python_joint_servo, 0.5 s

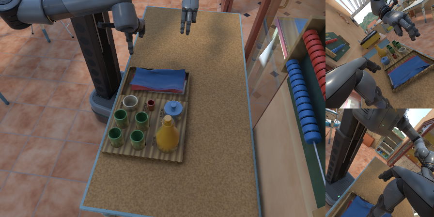R joints -20 77 18 130 122 -84 -72, 335 -285 239, -3 10 -99, -22 97 10, 96, tips 17 -12 122, 29 102 125, 6 107 125, -13 40 67. L joints 80 50 -87 118 67 -31 22, 487 -97 238, 3 -14 -99, -29 95 -14, 96, tips 16 12 122, 29 -102 125, 6 -107 125, -13 -40 67. Torso joints 739. Base. Camera 736 -952 836, -22 54 -81, 92 39 0
right.servo_j([-0.342, 1.346, 0.320, 2.274, 2.128, -1.460, -1.263])
right.gripper.move(0.096)
right.move_thumb(0.017, -0.012, 0.122)
right.move_index(0.029, 0.102, 0.125)
right.move_middle(0.006, 0.107, 0.125)
right.move_ring(-0.013, 0.040, 0.067)
left.servo_j([1.392, 0.866, -1.518, 2.052, 1.173, -0.542, 0.387])
left.gripper.move(0.096)
left.move_thumb(0.016, 0.012, 0.122)
left.move_index(0.029, -0.102, 0.125)
left.move_middle(0.006, -0.107, 0.125)
left.move_ring(-0.013, -0.040, 0.067)
torso.move(0.739)
base.move(0.000, 0.000, 0.000)

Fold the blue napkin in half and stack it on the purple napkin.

right.servo_j([-0.347, 1.351, 0.330, 2.273, 2.138, -1.459, -1.261])
right.move_thumb(0.017, -0.013, 0.122)
right.move_index(0.029, 0.105, 0.124)
left.servo_j([1.400, 0.869, -1.515, 2.055, 1.190, -0.551, 0.381])
left.move_thumb(0.017, 0.012, 0.122)
left.move_index(0.029, -0.105, 0.124)
torso.move(0.738)
